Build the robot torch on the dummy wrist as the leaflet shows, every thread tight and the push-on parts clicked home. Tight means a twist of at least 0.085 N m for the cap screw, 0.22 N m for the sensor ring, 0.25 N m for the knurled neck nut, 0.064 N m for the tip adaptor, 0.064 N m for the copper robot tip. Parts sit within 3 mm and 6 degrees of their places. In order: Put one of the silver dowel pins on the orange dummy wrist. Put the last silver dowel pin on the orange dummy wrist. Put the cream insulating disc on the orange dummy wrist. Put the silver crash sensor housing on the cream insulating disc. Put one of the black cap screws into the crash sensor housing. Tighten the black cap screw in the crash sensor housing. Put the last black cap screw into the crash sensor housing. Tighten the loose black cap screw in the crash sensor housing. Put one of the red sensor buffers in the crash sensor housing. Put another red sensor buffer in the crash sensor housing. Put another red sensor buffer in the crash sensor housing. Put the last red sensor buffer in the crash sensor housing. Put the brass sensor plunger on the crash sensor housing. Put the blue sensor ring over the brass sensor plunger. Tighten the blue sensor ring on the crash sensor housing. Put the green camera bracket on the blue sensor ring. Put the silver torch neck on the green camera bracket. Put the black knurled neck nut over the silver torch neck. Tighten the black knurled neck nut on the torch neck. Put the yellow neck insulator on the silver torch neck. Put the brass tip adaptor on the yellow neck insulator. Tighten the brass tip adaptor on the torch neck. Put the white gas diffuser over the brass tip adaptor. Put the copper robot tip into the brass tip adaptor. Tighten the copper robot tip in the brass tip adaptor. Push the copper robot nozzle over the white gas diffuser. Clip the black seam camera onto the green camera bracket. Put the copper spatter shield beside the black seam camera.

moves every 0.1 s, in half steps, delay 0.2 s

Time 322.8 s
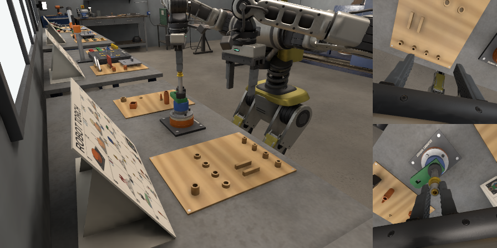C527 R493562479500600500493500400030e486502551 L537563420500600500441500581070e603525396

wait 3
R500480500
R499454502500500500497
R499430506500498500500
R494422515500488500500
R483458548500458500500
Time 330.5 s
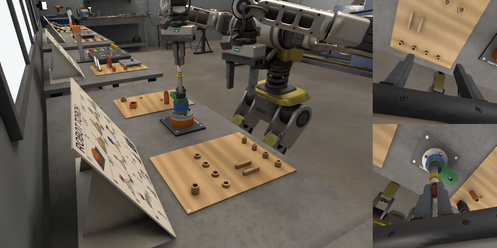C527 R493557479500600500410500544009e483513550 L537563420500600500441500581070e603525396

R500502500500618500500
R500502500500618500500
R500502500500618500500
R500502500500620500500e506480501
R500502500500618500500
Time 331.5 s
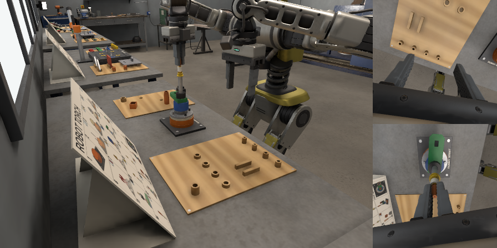C527 R493557479500600500590500544009e486503551 L537563420500600500441500581070e603525396

R500502500500618500500
R500502500500618500500e513472501
R500502500500618500500
R500502500500618500500
R500502500500618500500
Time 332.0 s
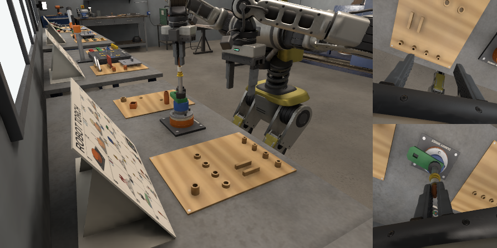C527 R493557479500600500578500438009e489496551 L537563420500600500441500581070e602525396

R500502500500618500500
R500502500500618500500e523470495
R500502500500618500500
R500502500500618500500
R500502500500618500500
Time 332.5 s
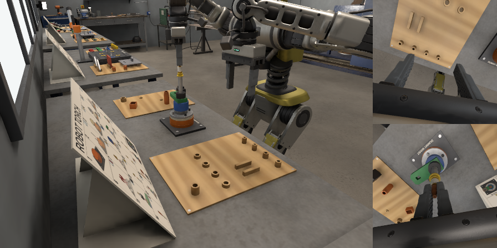C527 R493557479500600500478500402009e495489550 L537563420500600500441500581070e603525396

R500502500500610500500
R500502500500568500500
R500502500500516500510
R500502500500454500509
R500500500500404500500
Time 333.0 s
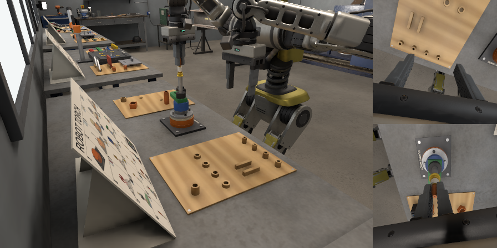C527 R493557479500600500418500442019e499484549 L537563420500600500441500581070e602525396

R498498499500384500500e477524505
R498498499500382500500
R500500500500382500500
R500502500500382500500
R500500500500382500500
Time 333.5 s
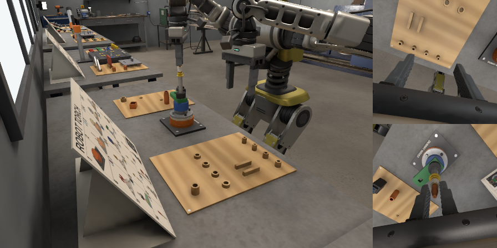C527 R493557479500600500507500400018e493491550 L537563420500600500441500581070e603525396

R500500500500382500500
R500500500500382500500e487522502
R500500500500382500500
R500500500500382500500
R500500500500382500500
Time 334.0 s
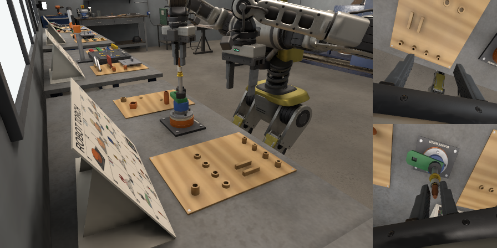C527 R493557479500600500593500463018e488498551 L537563420500600500441500581070e603525396

R500500500500382500500
R500500500500382500500e491518500
R500502500500382500500
R500500500500382500500
R500500500500382500500
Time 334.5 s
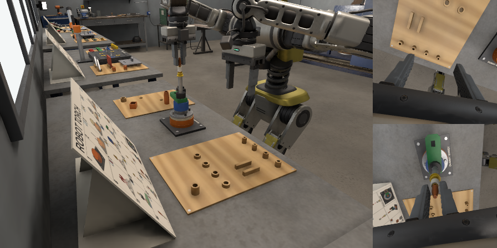C527 R493557479500600500574500567018e485504551 L537563420500600500441500581070e603525396

R500500500500382500500
R501500498501382498500e496514498
R500500500500382500500
R500500500500382500500
R500502500502382501500
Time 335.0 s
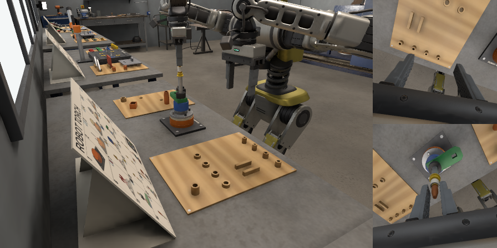C527 R493557479500600500472500596018e483510550 L537563420500600500441500581070e603525396

R501502498502382501500
R500500500500390500500
R500500500500432500500
R499500502500484500482
R500500500500546500500e503488504
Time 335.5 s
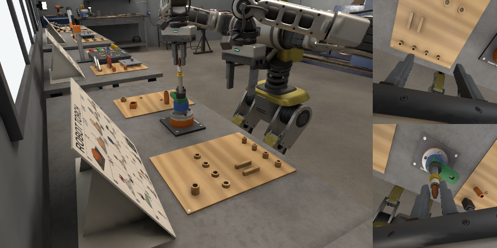C527 R493557479500600500405500532018e482514549 L537563420500600500441500581070e603525396

R500500500500596500500
R500500500500616500500
R500500500500618500500
R500500500500618500500
R500500500500618500500e506478506
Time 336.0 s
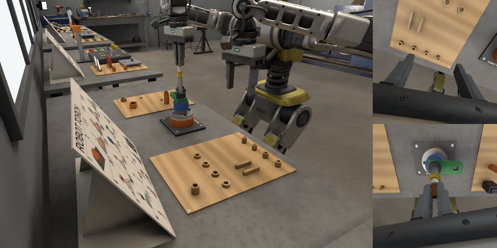C527 R493557479500600500457500590009e483511550 L537563420500600500441500581070e602525396

R500500500500618500500
R500500500500618500500
R500500500500618500500
R500500500499618502500
R500500500499618502500e510474503
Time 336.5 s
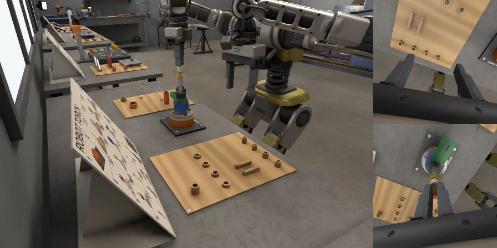C527 R493557479501600500562499578009e485506550 L537563420500600500441500581070e602525396

R500500500500618500500
R500500500500618500500
R500500500500618500500
R500500500500618500500e514472499
R500500500500618500500
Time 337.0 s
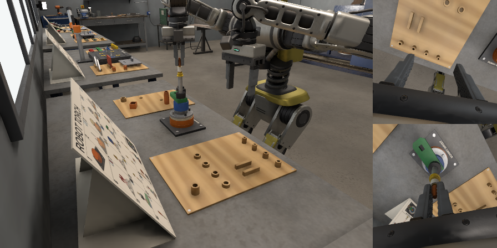C527 R493557479500600500598500478009e487500551 L537563420500600500441500581070e603525396

R500500500500618500500
R500500500500618500500
R500500500502618501500
R500500500502618501500e523468495
R500500500500618500500
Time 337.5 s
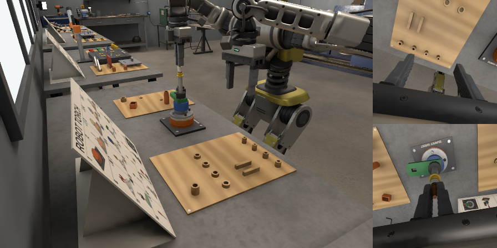C527 R493557479500600500523500403009e491493550 L537563420500600500441500581070e603525396

R500500500500618500500
R500500500500618500500
R500500500500610500500
R500500500500568500500
R500500500500524500500
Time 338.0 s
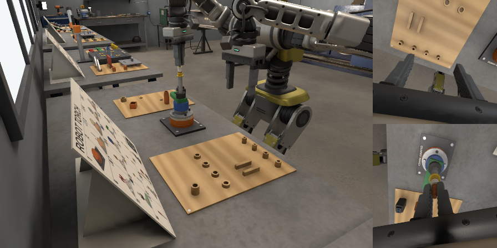C527 R493557479500600500424500435009e498485549 L537563420500600500441500581070e603525396

hold
hold
R500500500500450500510
R500500500500400500509
R499500502500384500500e478526506
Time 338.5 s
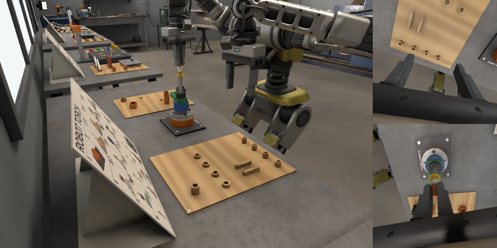C527 R493557479500600500427500432020e497485549 L537563420500600500441500581070e603525396

R500500500500382500500
R501500498500382500500
R500500500500382500500
R499500502500382500500
R500500500500382500500
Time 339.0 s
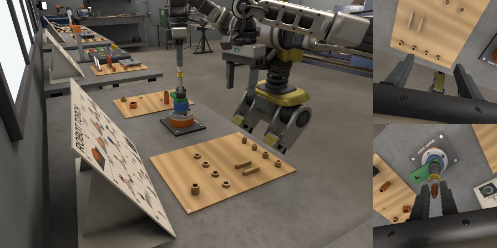C527 R493557479500600500528500404018e491493551 L537563420500600500441500581070e602526396

R500500500500382500500e487520499
R500500500500382500500
R500500500500382500500
R500502500500382500500
R500502500500382500500
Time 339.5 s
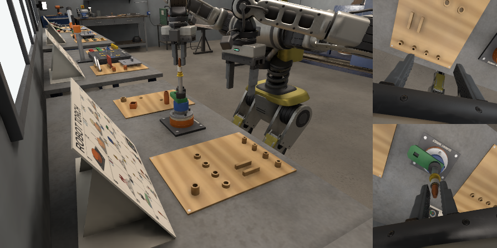C527 R493557479500600500599500484018e487500551 L537563420500600500441500581070e603525396

R500500500500382500500
R500500500500382500500e494516499
R500500500500382500500
R500500500500382500500
R500500500500382500500
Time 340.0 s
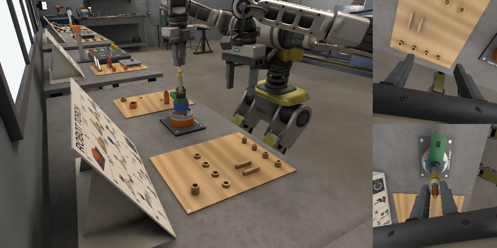C527 R493557479500600500558500582018e485506551 L537563420500600500441500581070e603525396

R500500500500382500500
R500500500500382500500e497512496
R500500500502382501500
R500500500502382501500
R500500500500382500500
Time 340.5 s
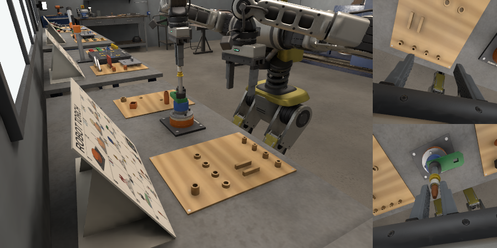C527 R493557479500600500452500587018e483511550 L537563420500600500441500581070e602526396

R500500500500390500500
R500500500500432500500
R501502498500484500482
R500500500500546500500
R500500500500594500500e504482502
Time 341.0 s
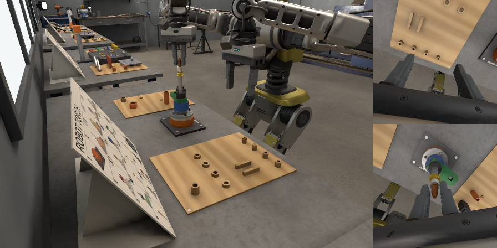C527 R493557479500600500405500533010e482514549 L537563420500600500441500581070e602526396

R500500500500614500500
R500500500500618500500
R500500500500618500500
R500500500500618500500
R500500500500618500500e507478504
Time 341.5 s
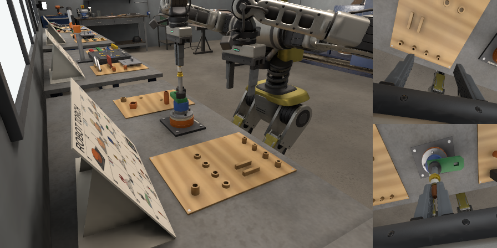C527 R493557479500600500478500597009e483510550 L537563420500600500441500581070e603525396

R500500500500620500500
R500500500500620500500
R500500500500618500500
R500500500500618500500e509476505
R500500500499618502500
